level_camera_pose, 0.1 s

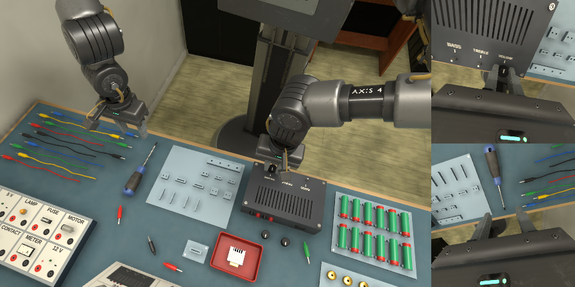R -236 566 393, 0 100 0, -95 0 32, 52. L 151 634 309, 0 100 0, -95 0 31, 21. Base. Camera 719, -1 85 53, 100 2 0
R441642348500600500405500532052 L538658327500600500405500531021 B500500500

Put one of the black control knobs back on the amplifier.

L537659327500600500405500531000
